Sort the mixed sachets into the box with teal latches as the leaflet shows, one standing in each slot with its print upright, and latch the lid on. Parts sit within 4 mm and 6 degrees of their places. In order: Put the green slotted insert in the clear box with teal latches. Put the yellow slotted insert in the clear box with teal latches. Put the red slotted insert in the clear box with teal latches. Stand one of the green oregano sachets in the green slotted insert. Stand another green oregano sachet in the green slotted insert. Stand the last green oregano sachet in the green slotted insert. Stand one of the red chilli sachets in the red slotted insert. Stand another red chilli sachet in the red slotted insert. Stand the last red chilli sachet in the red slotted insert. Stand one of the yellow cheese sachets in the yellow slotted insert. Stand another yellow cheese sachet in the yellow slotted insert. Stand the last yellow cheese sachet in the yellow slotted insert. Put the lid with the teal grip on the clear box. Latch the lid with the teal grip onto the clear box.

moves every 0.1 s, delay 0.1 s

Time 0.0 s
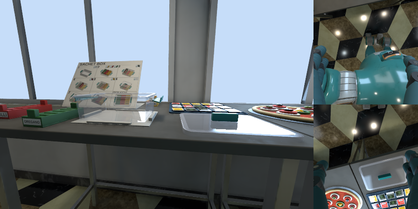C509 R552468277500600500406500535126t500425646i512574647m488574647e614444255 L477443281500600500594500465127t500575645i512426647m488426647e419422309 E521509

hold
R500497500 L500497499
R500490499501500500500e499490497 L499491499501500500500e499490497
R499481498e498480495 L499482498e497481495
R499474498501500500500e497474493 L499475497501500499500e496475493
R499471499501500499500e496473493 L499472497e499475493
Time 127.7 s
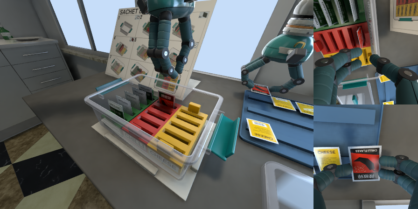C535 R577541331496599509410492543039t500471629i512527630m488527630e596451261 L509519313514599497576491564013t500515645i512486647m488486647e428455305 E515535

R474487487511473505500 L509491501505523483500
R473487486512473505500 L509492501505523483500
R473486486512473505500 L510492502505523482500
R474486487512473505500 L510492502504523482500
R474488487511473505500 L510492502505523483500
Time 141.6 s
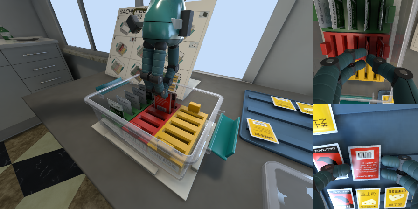C535 R607549291500600500418500558047t500467630i512531630m488531631e623449231 L502530308497600495559506581000t500508645i512493646m488494646e431457305 E515535

R500503499t500505500i500495500m500495500 L500506500t500498499i500502499m500501499
Rt500507500i500495500m500495500 Lt500501500i500499500m500499500
Rt500503500i500499500m500498500 Lt500502500i500498500m500498500
Ri500499500 Lt500503500i500497500m500497500
Rt500503499i500497499m500497499
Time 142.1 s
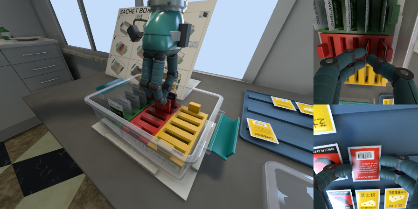C535 R607550291500600500418500558040t500471629i512528631m488528631e623449231 L502533307497600495559506581000t500510645i512492647m488492646e431458305 E515535

Li500497500m500497500
hold
R500501499 L500498500t500503500i500496500m500496500
R500495499 L500491500t500503501
R500488500 L500483500
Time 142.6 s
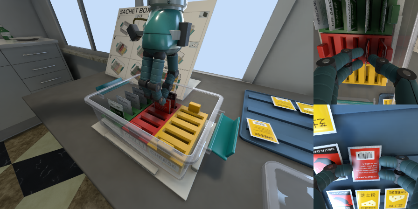C535 R607550291500600501418500558039t500471629i512527630m488527630e623449231 L502532307497600495559506581008t500513645i512488646m488488646e431458305 E515535

R496482501501497500500 L502473501501503498500e496482497
R491482502502494501500 L503469501501507495500
R484484504505489502500 L507475502503514490500
R476489506507484502500 L510487503504520486500
R469489508510480503500 L512491504504523484500
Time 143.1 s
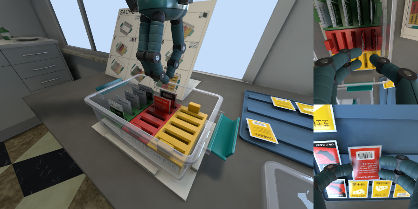C535 R604542292498600504413497550039t500471629i512527630m488527630e623446228 L504520308504600498567499574013t500515646i512486646m488486646e427452304 E515535

R463487509512476504500 L512492505504524483500
R461487509513474504500 L512492504504523483500
R461487510513474503500e499496499 L512493504504523483500
R461487510513474504500e498496501 L513493505505524482500
R460486510513474504500 L512493506505524482500
